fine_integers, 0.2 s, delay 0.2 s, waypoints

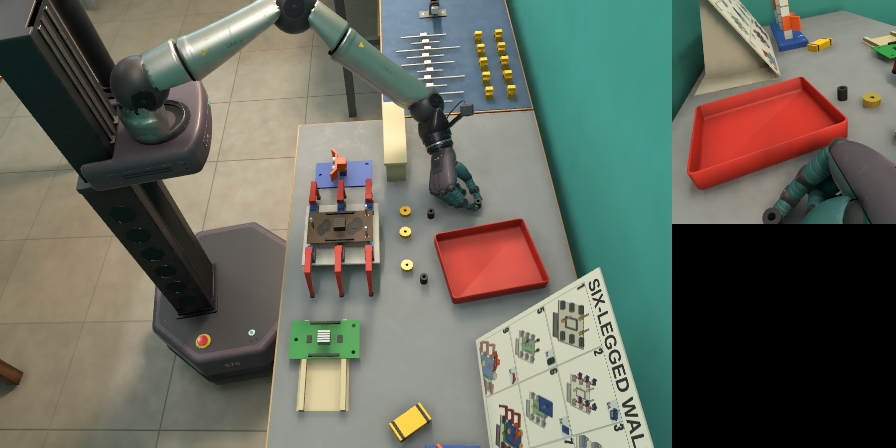R 716 -238 14, 59 -40 -70, -56 -83 0, 3, tips 16 33 124, 16 58 125, 7 44 66, -10 42 59, -22 41 53. Base. Camera 426 -919 972, -2 58 -81, 98 -13 -12
71566,-23805,1360,25828,-7916,10884,338,1554,3275,12420,1579,5826,12527,687,4400,6637,-1029,4179,5872,-2160,4077,5321,0,0,0

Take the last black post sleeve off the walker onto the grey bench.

71558,-23806,1270,25952,-7902,10718,913,1564,2787,12405,1525,6273,12513,678,4402,6615,-1048,4188,5846,-2128,4097,5244,27,69,0
